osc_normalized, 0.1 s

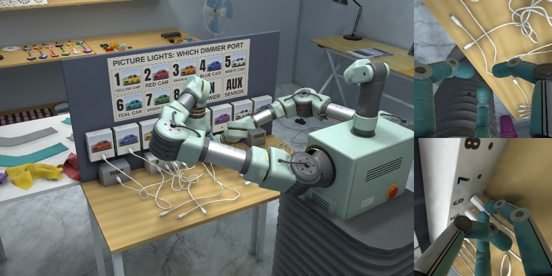R 634 148 38, 62 17 -77, -78 20 -59, 17, tips 0 28 102, 9 6 147, -9 6 147. L 420 325 209, 0 1 -100, 100 -9 0, 28, tips 0 22 133, 19 -11 132, -19 -11 132. Base. Camera -649 927 924, 76 -46 -47, -51 -86 0

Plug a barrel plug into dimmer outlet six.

[0.008, -0.002, 0.001, 0.000, 0.000, 0.000, 0.97, 0.000, 0.000, 0.000, 0.000, 0.000, 0.000, 0.000, 0.000, 0.000, 0.000, 0.000, 0.000, 0.000, 0.000, 0.000, 0.60, 0.000, 0.000, 0.000, 0.000, 0.000, 0.000, 0.000, 0.000, 0.000, 0.000, 0.000, 0.000]
